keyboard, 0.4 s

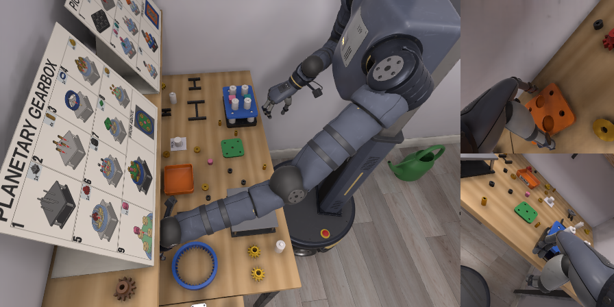R 204 838 763, 0 100 0, -97 0 -25, 40, tips 15 19 124, 24 74 125, 6 74 125, -10 40 66, -22 40 59. L -233 883 230, -2 99 -14, 100 2 -5, 96, tips 15 12 123, 24 -100 126, 6 -105 125, -10 -40 66, -21 -39 59. Base. Camera 1710, 2 83 56, 100 -3 0

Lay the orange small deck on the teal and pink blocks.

L> f13
